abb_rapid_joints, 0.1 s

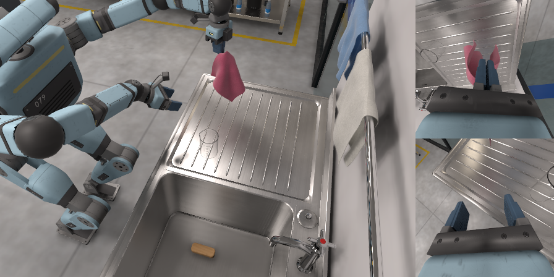R joints 113 10 -113 108 -137 42 89, 567 126 1038, 62 55 -56, 67 -74 0, 71. L joints 106 37 -86 74 99 -107 18, 694 299 1178, 0 0 -100, 35 94 0, 2. Torso joints 218. Camera 944 -663 1831, -19 62 -76, 96 29 0
T_ROB_R: MoveAbsJ [113.2,9.7,-113.2,107.5,-137.3,42.3,89.0], vmax, fine, tool0;
T_ROB_R: g_MoveTo 70.9;
T_ROB_L: MoveAbsJ [106.3,36.9,-85.9,73.7,98.8,-106.9,17.9], vmax, fine, tool0;
T_ROB_L: g_MoveTo 2.4;
Set_torso [217.7];

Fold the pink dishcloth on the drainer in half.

T_ROB_R: MoveAbsJ [113.2,9.7,-113.2,107.5,-137.2,42.3,89.0], vmax, fine, tool0;
T_ROB_L: MoveAbsJ [107.1,37.0,-87.2,74.6,100.1,-105.8,30.2], vmax, fine, tool0;
T_ROB_L: g_MoveTo 0.0;
